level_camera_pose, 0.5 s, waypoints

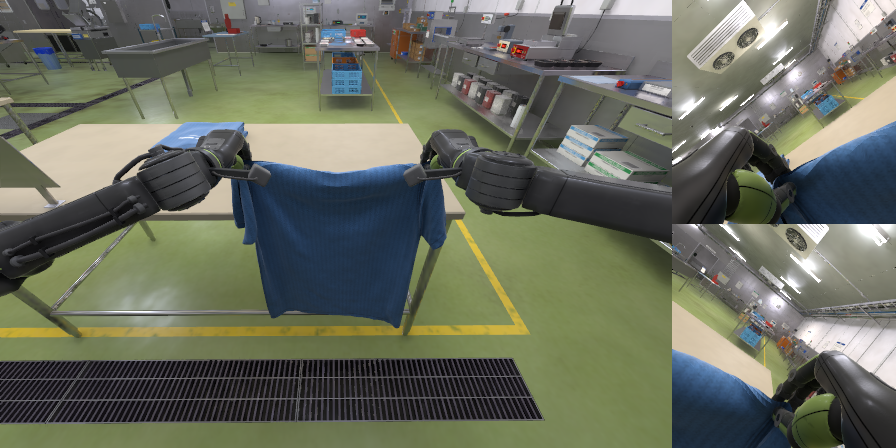R 197 257 494, 0 78 63, 0 -63 78, 0, tips 16 46 121, 23 59 126, 4 57 125, -13 52 122, -28 54 110. L -194 258 495, 0 78 63, 0 63 -78, 0, tips 17 -46 121, 19 -62 126, 5 -57 125, -12 -53 122, -28 -56 109. Base. Head 0 40. Camera 1252, 0 64 76, 100 0 0
R549564374500578563500437578000t500500500i500500500m500500500r500500500l500500500 L452564374500578563500563422000t500500500i500500500m500500500r500500500l500500500 B500500500 E500500

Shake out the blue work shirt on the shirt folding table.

R549569374500579562500438579000t502523488i497481492m500493497 L452570374500579562499562421000t502479489i500519492m500506497r500499500
